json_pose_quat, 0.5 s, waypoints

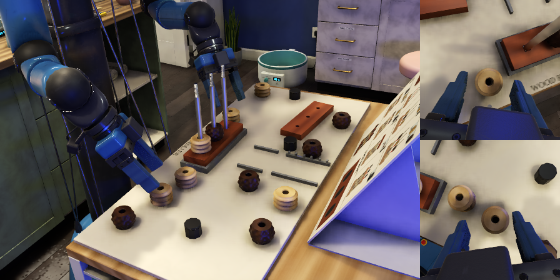R 528 -220 72, 38 39 -84, 72 -69 0, 62. L 410 117 69, 53 -14 -84, -26 -97 0, 62. Base. Camera 1149 -620 559, -64 58 -50, 70 71 -7
{"right": {"position": [0.528, -0.220, 0.072], "rotation": [0.112, -0.883, -0.375, -0.260], "gripper": 0.062}, "left": {"position": [0.410, 0.117, 0.069], "rotation": [0.036, 0.950, -0.125, 0.282], "gripper": 0.062}, "base": [0.000, 0.000, 0.000]}

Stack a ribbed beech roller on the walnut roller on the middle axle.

{"right": {"position": [0.533, -0.224, 0.069], "rotation": [0.110, -0.885, -0.369, -0.264]}, "left": {"position": [0.409, 0.116, 0.030]}}
